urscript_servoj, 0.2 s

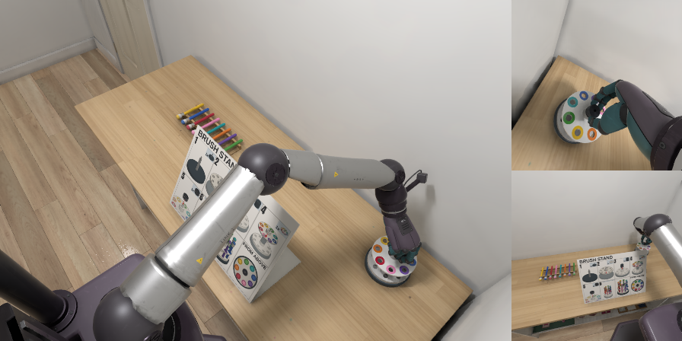R joints -8 72 -34 51 -4 65 99, 681 -180 946, 0 0 -100, -21 -98 0, 19, tips 15 30 124, 24 65 125, 5 62 125, -11 43 56, -22 42 51. Torso joints 780. Base. Camera 114 -273 1836, 39 48 -79, 78 -63 0
servoj([-0.1388, 1.2650, -0.6012, 0.8844, -0.0739, 1.1390, 1.7281])
rq_move(205)
set_thumb([0.015, 0.030, 0.124])
set_index([0.024, 0.065, 0.125])
set_middle([0.005, 0.062, 0.125])
set_ring([-0.011, 0.043, 0.056])
set_little([-0.022, 0.042, 0.051])
set_torso([0.780])
set_base([0.000, 0.000, 0.0000])

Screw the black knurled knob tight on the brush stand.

servoj([-0.1419, 1.2619, -0.5996, 0.8938, -0.0791, 1.1208, 1.7134])
rq_move(201)
set_thumb([0.015, 0.028, 0.124])
set_index([0.024, 0.067, 0.125])
set_middle([0.005, 0.064, 0.125])
set_ring([-0.010, 0.043, 0.056])
set_little([-0.021, 0.042, 0.051])
set_base([0.000, 0.000, 0.0001])
